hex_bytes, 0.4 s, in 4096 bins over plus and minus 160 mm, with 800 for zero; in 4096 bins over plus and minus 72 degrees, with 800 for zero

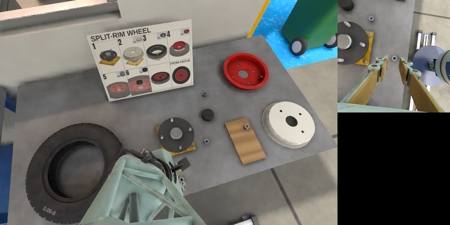R 40 671 61, 30 95 8, 28 0 -96, 34. Base. Camera 1575, 1 91 42, 100 -1 0

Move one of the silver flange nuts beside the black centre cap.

7B37FC8ED800800800CDF800800800
